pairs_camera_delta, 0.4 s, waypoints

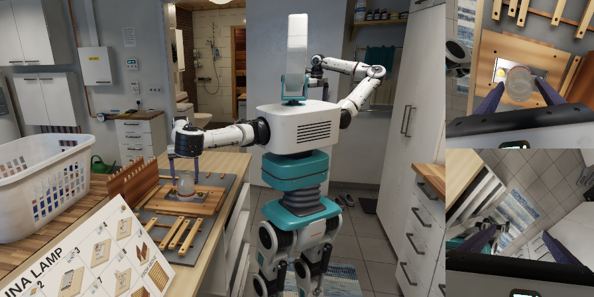R 522 -233 1615, 3 94 33, 91 -16 38, 128. L -163 143 1246, 3 95 32, -99 8 -13, 87. Base. Camera 647, -3 -94 -33

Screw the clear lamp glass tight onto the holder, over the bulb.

R: position x=+0 y=+0 z=+0 | L: position x=+0 y=+0 z=+1 rotation rx=-1.6 ry=-45.3 rz=-15.8 | base forward=+0 left=+0 turn_left=+0.0
